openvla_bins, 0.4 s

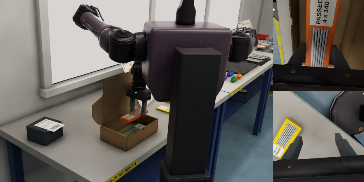R 240 78 1622, -4 93 35, 8 36 -93, 70. L 6 99 1474, -4 93 36, -80 -25 55, 53. Base. Camera 737, 4 -93 -36

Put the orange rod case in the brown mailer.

128 128 128 128 128 128 163 127 150 136 128 128 128 94 128 128 128
